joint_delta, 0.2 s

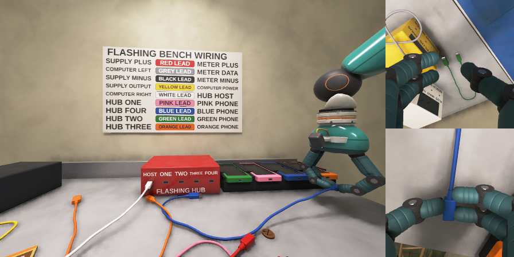R joints 47 132 -51 130 110 -51 21, 307 -450 48, 0 0 -100, 100 -2 0, 7, tips 0 -13 129, 12 10 130, -12 11 130. L joints 102 129 -58 127 -68 91 144, 336 436 235, 19 9 -98, -44 90 0, 24, tips 0 21 146, 12 -20 147, -12 -20 147. Torso joints 406. Base. Head -25 0. Camera 181 -38 187, 91 -42 0, -42 -91 0

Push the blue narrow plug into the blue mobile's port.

R511491497488500487406493t500507496i500495498m500493497 L500500500500500500500499t500500500i500501500m500500500
